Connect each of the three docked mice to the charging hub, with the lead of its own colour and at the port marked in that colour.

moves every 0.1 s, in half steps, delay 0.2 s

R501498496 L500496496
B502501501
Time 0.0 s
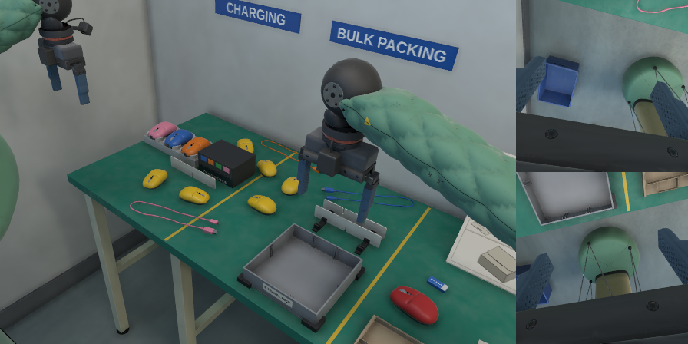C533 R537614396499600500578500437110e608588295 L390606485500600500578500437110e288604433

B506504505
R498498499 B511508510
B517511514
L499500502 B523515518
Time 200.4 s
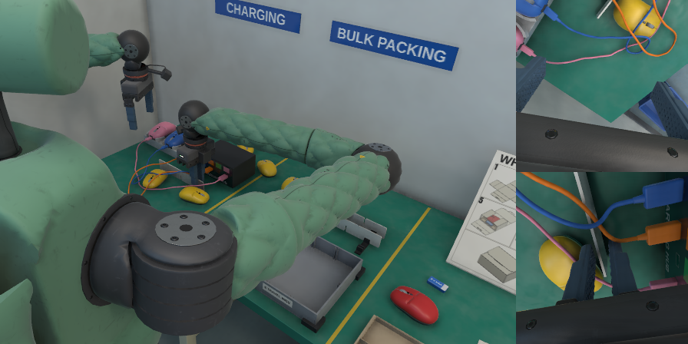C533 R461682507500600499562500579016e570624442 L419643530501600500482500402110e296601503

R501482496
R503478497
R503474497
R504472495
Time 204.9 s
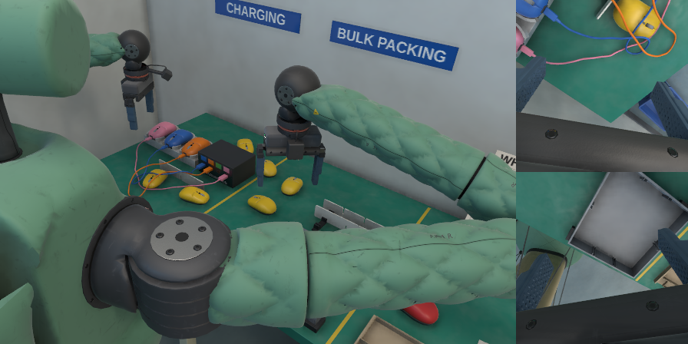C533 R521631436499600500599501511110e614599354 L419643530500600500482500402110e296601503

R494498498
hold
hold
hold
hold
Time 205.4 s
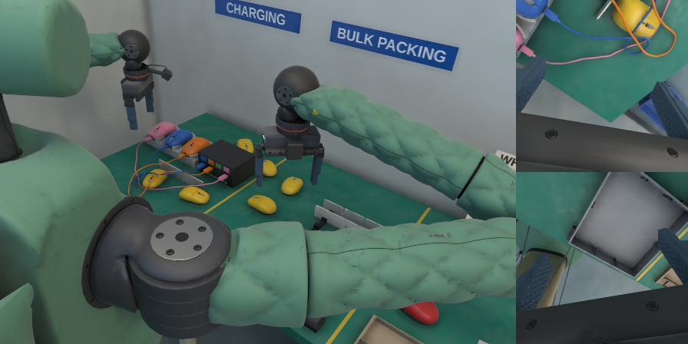C533 R520631436499600499599501511110e614599355 L419643530500600500482500402110e296601503

R499496497
hold
hold
hold
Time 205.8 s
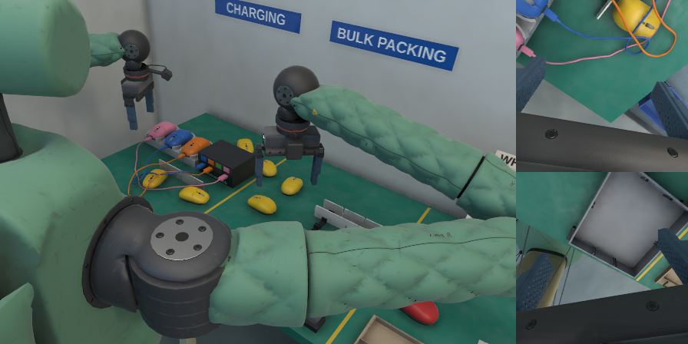C533 R520631436499600499599501511110e614599355 L419643530500600500482500402110e296601503

hold
hold
hold
hold
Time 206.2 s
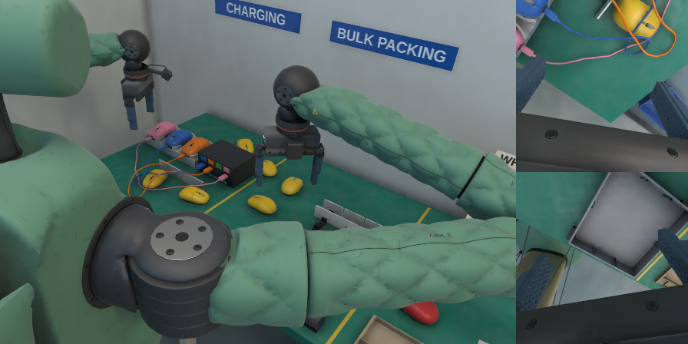C533 R520631436499600499599501511110e614599355 L419643530500600500482500402110e296601503

done
